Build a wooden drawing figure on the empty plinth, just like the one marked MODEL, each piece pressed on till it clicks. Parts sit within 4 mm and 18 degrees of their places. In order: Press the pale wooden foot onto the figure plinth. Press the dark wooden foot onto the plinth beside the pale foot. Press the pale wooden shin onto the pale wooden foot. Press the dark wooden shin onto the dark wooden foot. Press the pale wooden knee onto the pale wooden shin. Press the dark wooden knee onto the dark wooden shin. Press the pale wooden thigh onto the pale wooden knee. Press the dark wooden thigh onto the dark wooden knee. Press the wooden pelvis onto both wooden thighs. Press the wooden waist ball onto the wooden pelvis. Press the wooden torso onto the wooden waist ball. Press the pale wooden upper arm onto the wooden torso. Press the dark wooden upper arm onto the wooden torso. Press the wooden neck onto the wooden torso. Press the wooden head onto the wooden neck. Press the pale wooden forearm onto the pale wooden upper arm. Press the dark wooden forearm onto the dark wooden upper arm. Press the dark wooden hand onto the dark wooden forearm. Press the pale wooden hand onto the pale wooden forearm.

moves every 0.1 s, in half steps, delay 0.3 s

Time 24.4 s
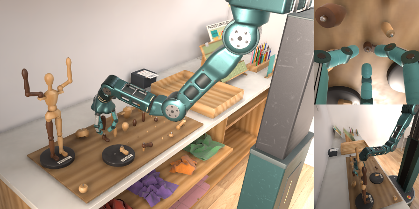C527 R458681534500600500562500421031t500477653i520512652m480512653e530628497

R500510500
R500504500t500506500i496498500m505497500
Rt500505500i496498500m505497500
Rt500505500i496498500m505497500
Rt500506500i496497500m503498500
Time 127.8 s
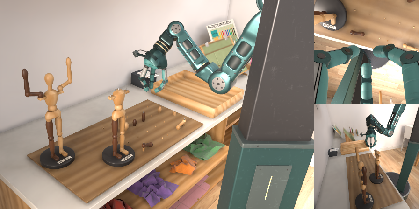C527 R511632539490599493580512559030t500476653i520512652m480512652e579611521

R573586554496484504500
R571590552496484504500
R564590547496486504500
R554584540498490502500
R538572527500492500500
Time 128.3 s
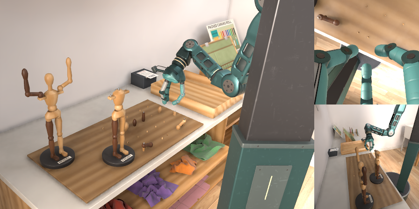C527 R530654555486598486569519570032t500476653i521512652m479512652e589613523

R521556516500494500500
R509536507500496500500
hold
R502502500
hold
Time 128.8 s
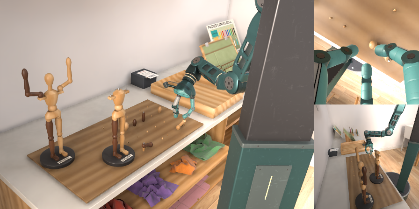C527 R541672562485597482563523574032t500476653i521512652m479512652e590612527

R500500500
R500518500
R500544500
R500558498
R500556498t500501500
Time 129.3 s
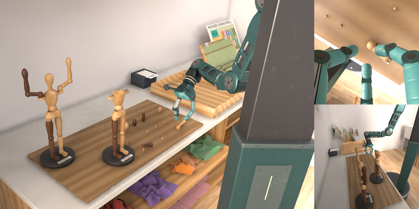C527 R541675562486597483563523575032t500476653i521512652m479512652e589612527

R500538498t500505500i496498500m503498500
R500518500
R500506500t500505500i496498500m504498500
Rt500505500i496498500m504498500
Rt500505500i496498500
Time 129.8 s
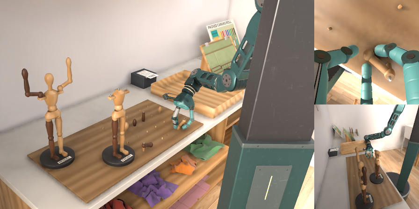C527 R541687562486597482563523575030t500477653i521512652m480512652e588611530

Rt500505500m504498501
Rt500505500i501500500m504498500
Rt500502500i499499500m501500500
R500490500t500508496i490494495m508495495
R500470500t500514492i482489490m516491490
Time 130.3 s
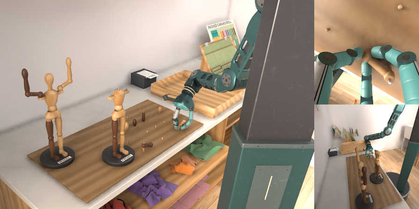C527 R541687562486597483563523575017t500485653i515509652m485509652e588611530

R493444493t500517490i478487486m521488486
R482424481
R467410471
R456402460
R448400452
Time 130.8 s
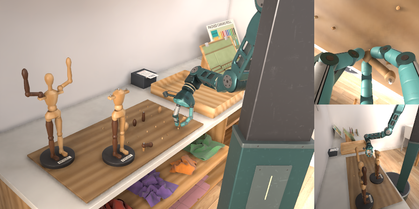C527 R541681561486597483563522575013t500487652i514508652m486508652e589612528

R443402447
R439406445
R437408443
R435412439m520490488
R433416440
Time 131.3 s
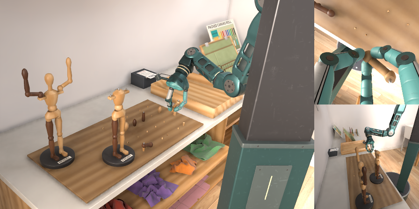C527 R528654549486598483563522575013t500488652i514508652m487508651e587613522

R430418438
R428420438
R426426436i478488486m520490488
R422430434i478488486m520490488
R422436434i478488486m520490488
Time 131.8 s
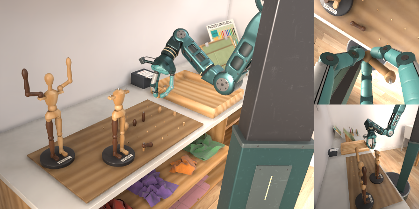C527 R512633535486598483563522575013t500488652i514508652m487508651e577611523

R426444436i478488486m520490488
R435456443i478488486m520490488
R446472455i478488486m520491488
R463490469i478488486m520491488
R481506484i478488486m520491488
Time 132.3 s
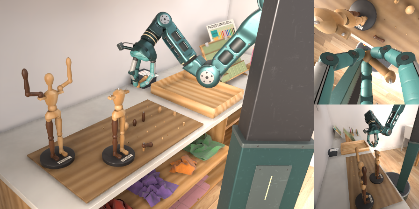C527 R492615518486598483563522575013t500488652i514508652m487508651e559603522

R492510495t500515492i478488486m520491488
Ri478488486m520491488
R500502500500500502500i478488486m520491488
Ri478488486m520491488
Ri478488486m520491488
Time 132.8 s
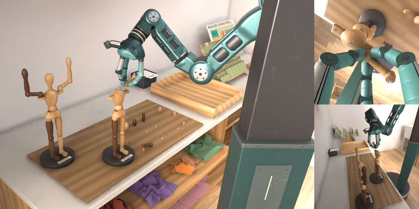C527 R483613511486598483563522575013t500488652i514508652m487508651e553600519

R502500500500500502500i478488486m520491488
R502504502500500504500i478488486m521491488
R502506502i478488486m521492488
R502506500i478488486m521492488
R504506500i478488486m521492488
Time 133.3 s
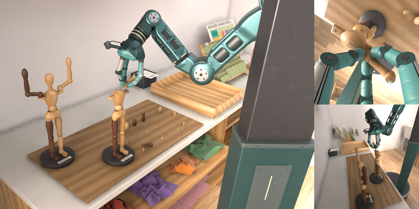C527 R483613511485597483562523575013t500488652i514508652m487508651e554600519

R504508498i477488486m521492488
R502506500i477488486m521492488
R500504500i477488486m521492488
Ri478488486m521492488
Ri477488486m521492488
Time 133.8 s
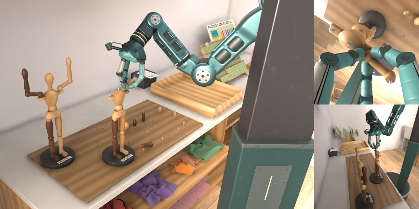C527 R484615511484597483562523575013t500488652i514508652m487508651e555602518

Ri477488486m521492488
Ri477488485m521492488
Ri477488486m521493488
R500502500i477488486m521493488
R500506500i477488485m521493488
R500510500i477488485m521493488
R500512500t501514492i477489485m521493488
R502510500t501514492i478489486m521493488
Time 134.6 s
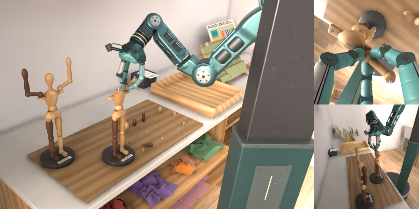C527 R483616511484597483562523575013t500488652i514508652m487508651e556602518

Rt501514492i478489486m521493488
Rt501514492i478489486m521493488
Rt501514492i478489486m521493488
Rt501514493i479489487m519492489
R500504500t500507497i489495495m510497496
R500498500t500500501i500500501m500500501
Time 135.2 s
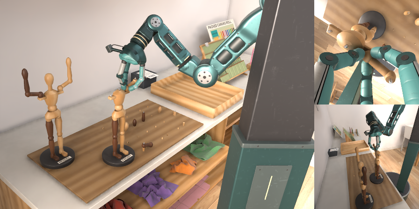C527 R484617510483597483562524575013t500488651i514508652m487508651e556602518

R500498500t500499500i501500500m499500500
R500498500t500498499i501501499m499501499
Rt500498499m499501499
hold
R500484500
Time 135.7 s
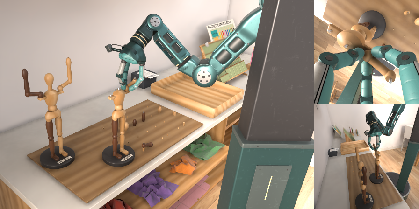C527 R484617511484597483562524575017t500486652i516509653m485509652e556602518

R500462500
R500452500t500498500
R498456500500500502500t500497501i500500501m499500501
R491466509505498508500t500492501i505503501m495503501
R481474518513494515500
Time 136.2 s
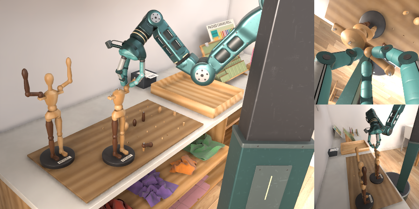C527 R484611511484597483562524575019t500484651i516509652m484509651e554601519

R473482536526490526500
R467486555539484537500t500498500
R474498574552478542500
R492514589562474541500
R512532591569470534500
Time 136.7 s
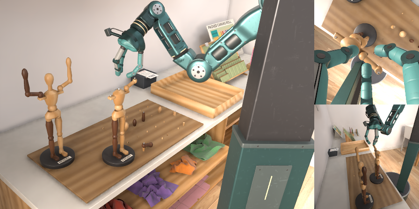C527 R477604518467594498552520583031t500476652i521512653m479512653e551599520

R530546586572466524500
R542556569571460510500
R551566554566458498500
R557574535559454491500
R560582521553450485500
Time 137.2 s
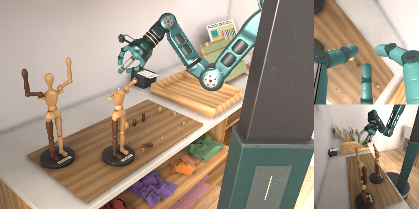C527 R481612541439571534524475594032t500476652i521512653m479512653e568608518

R561584505546444480500
R561586491540440476500
R562588477534436475500
R561588463528430475500
R558582451524422478500
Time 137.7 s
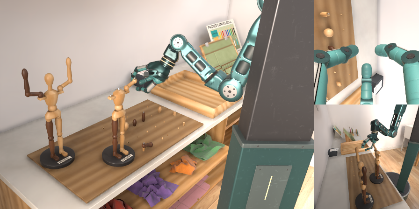C527 R494631546431563535482438576032t500476652i521512653m479512653e582614514

R553578441520418480500
R545568436519414484500
R538558430515412491500
R530548431516410495500
R522538434516410499500
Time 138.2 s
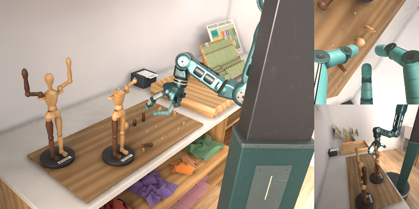C527 R510653533430572502432433528032t500476652i521512653m479512653e594616508

R515532440516410503500
R510528449517412507500
R504524457519414510500
R501520464521414512500
R498520472523414512500
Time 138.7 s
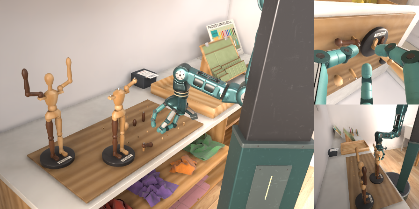C527 R517665515448576461436435460032t500476652i521512653m479512653e597616506

R494520478527416512500
R491518487529416512500
R486516495531416511500
R482516506535416511500
R477514512537416509500
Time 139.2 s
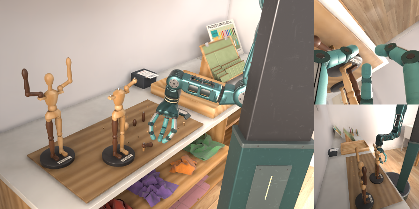C527 R517671507481583448501447415032t500476652i521512653m479512653e592616507

R474512520541416505500
R471508531544414502500
R473504540546420498500
R478500546546426494500
R488498543540440493500
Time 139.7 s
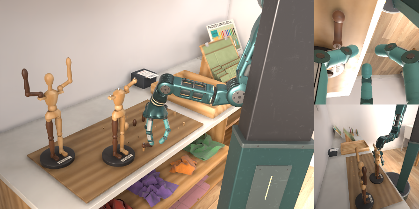C527 R512675511506596472562474426032t500476652i521512653m479512653e586615507

R495496539531458491500
R500498526520476494500
R501498512508490497500
hold
R500500500500500500500
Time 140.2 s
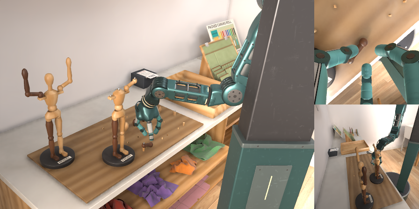C527 R508674523517598514593489464032t500476652i521512653m479512653e581614506

hold
R502518500
R502544502
R502558502
R500556500i499500500m501500500
R500540500t500505500i495497500m504497500
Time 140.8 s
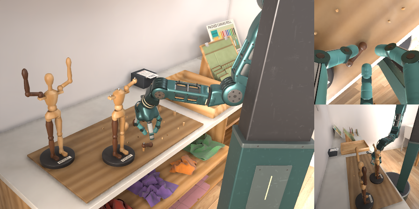C527 R509677524517597515593489465032t500476652i521512653m479512653e580614506

R500520500
Rt500505500i495497500m505497500
Rt500505500i495497500m504497500
R502502500t500505500i495497500m505497500
Rt500505500i495497500m501500500
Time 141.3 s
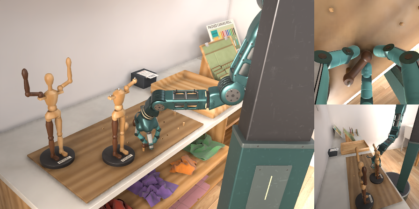C527 R508687524517597515593489465025t500480652i518510653m482510653e579613506

Rt500501500i498499499m502499499
Rt500507497i490494494m510494495
R502490500t500513493i482490488m518489489
R502468500t500517491i478487485m523487486
R500438496500500502500t500516491i479488486
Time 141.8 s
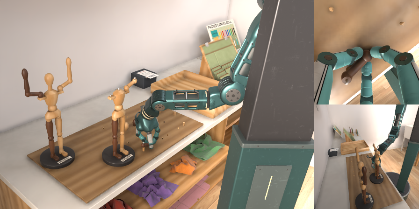C527 R508687524517597515593489465017t500484653i514508654m485509653e579613506

R499412488500498504500
R500394474501498508500m521488487
R501386460501496512500
R497384446502496518500
R496388434502496522500
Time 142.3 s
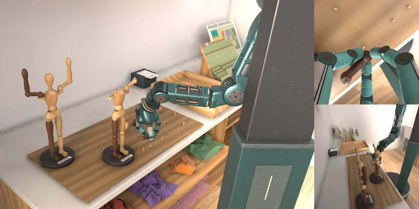C527 R508676523515598515593490465013t500485652i513507652m487508652e582614505

R490394427500496520500
R481398423497494512500
R465398425496496502500
R450400430497496490500
R431404444498498482500
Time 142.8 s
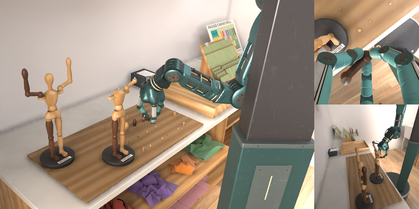C527 R507646508498599516595507469013t500485652i513507652m487508652e586615502

R414408461500498476500
R404418484502498478500
R400430503502498482500
R409452514501498488500
R425474519
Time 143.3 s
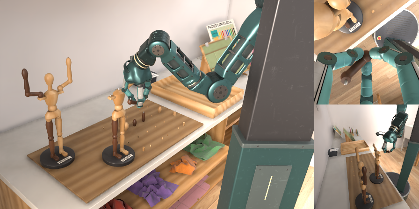C527 R490618492509599515596496472013t500485652i512507652m487508652e550598491

R449500516500498500500
R471520509
R488524503
hold
hold
